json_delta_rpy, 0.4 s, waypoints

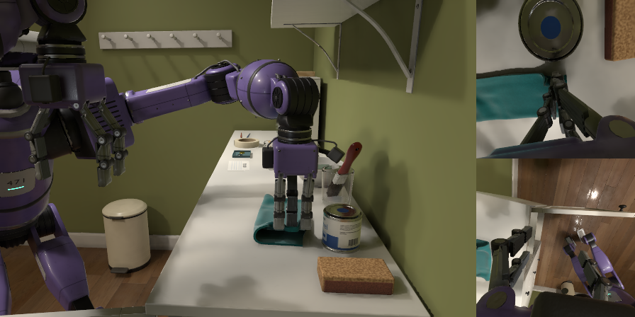R 492 38 190, 0 0 -100, -70 -71 0, 100. L 626 397 45, 0 0 -100, 73 -68 0, 0. Camera 1061 -112 348, -74 62 -25, 65 76 -1

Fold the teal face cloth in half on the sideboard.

{"right": {"position": {"x": 0.5, "y": 0.7, "z": 0.0}, "rotation": {"roll": 0.1, "pitch": 0.0, "yaw": 0.0}}, "left": {"position": {"x": -1.5, "y": -1.1, "z": 4.5}, "rotation": {"roll": -0.1, "pitch": 0.0, "yaw": 0.0}, "grip": 0.03}}
